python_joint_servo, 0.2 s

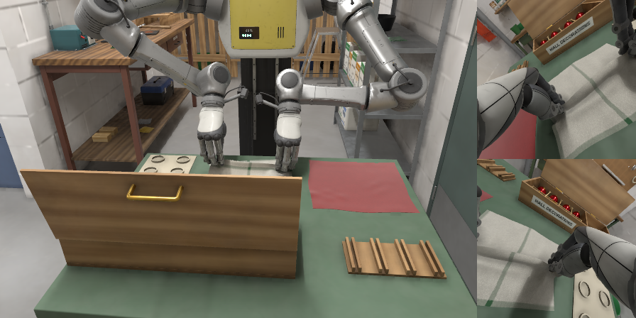R joints 82 45 -123 131 15 -75 136, 510 -103 49, 3 5 -100, 100 -6 3, 0, tips 17 43 135, 26 53 135, 7 53 136, -11 52 132. L joints 38 38 -79 128 4 -95 97, 487 72 24, 4 -5 -100, -100 -8 -3, 0, tips 17 -41 135, 26 -52 135, 8 -55 137, -11 -51 132. Torso joints 785. Base. Camera 1416 73 539, -88 -12 -47, -11 99 -3
right.servo_j([1.431, 0.794, -2.140, 2.289, 0.264, -1.306, 2.374])
right.gripper.move(0.000)
right.move_thumb(0.017, 0.043, 0.135)
right.move_index(0.026, 0.053, 0.135)
right.move_middle(0.007, 0.053, 0.136)
right.move_ring(-0.011, 0.052, 0.132)
left.servo_j([0.665, 0.658, -1.380, 2.228, 0.067, -1.650, 1.696])
left.gripper.move(0.000)
left.move_thumb(0.017, -0.041, 0.135)
left.move_index(0.026, -0.052, 0.135)
left.move_middle(0.008, -0.055, 0.137)
left.move_ring(-0.011, -0.051, 0.132)
torso.move(0.785)
base.move(0.000, 0.000, 0.000)

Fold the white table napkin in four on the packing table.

right.servo_j([1.452, 0.811, -2.129, 2.320, 0.285, -1.317, 2.364])
right.gripper.move(0.001)
right.move_thumb(0.023, 0.087, 0.109)
right.move_index(0.018, 0.029, 0.122)
right.move_middle(0.005, 0.038, 0.128)
right.move_ring(-0.011, 0.053, 0.132)
left.servo_j([0.681, 0.682, -1.354, 2.267, 0.104, -1.638, 1.666])
left.move_thumb(0.023, -0.086, 0.110)
left.move_index(0.018, -0.029, 0.122)
left.move_middle(0.005, -0.039, 0.127)
